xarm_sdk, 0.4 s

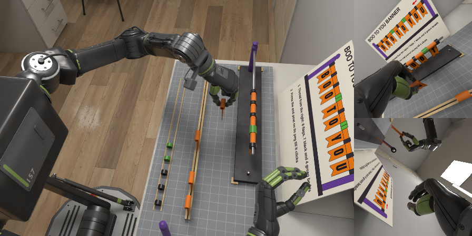R 734 7 238, 83 55 12, -56 79 27, 6, tips 15 36 125, 21 58 125, 4 58 125, -13 58 122, -28 60 109. L 554 288 134, 0 0 -100, -100 -1 0, 3, tips 15 -33 124, 16 -56 125, 7 -45 63, -10 -43 56, -21 -42 51. Base. Camera 561 -283 844, -16 57 -81, 98 17 -7
right.set_servo_cartesian([734.2, 7.5, 238.3, 66.6, 73.1, 101.0])
right.set_gripper_position(55)
right.move_thumb(15.2, 36.4, 124.5)
right.move_index(21.0, 57.5, 125.2)
right.move_middle(4.0, 57.7, 124.8)
right.move_ring(-12.5, 58.3, 122.0)
right.move_little(-27.5, 60.3, 109.3)
left.set_servo_cartesian([554.5, 287.6, 134.5, 179.9, -0.1, -89.6])
left.set_gripper_position(30)
left.move_thumb(14.9, -32.5, 124.3)
left.move_index(16.0, -56.5, 125.1)
left.move_middle(6.6, -45.4, 63.2)
left.move_ring(-9.7, -42.7, 56.0)
left.move_little(-21.4, -42.1, 50.6)
base.move(0.0, 0.0, 0.0)

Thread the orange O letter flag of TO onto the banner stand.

right.set_servo_cartesian([734.3, 7.7, 237.9, 66.7, 73.1, 101.1])
right.set_gripper_position(58)
right.move_index(21.0, 57.0, 125.7)
right.move_middle(4.1, 57.8, 124.8)
right.move_ring(-12.5, 58.2, 122.0)
left.set_servo_cartesian([571.9, 202.2, 133.4, 180.1, 0.0, -89.6])
left.set_gripper_position(4)
left.move_thumb(16.0, -43.9, 121.0)
left.move_index(17.3, -46.5, 121.4)
left.move_middle(6.6, -45.4, 63.0)
left.move_ring(-9.9, -42.1, 56.6)
left.move_little(-21.2, -42.1, 50.4)
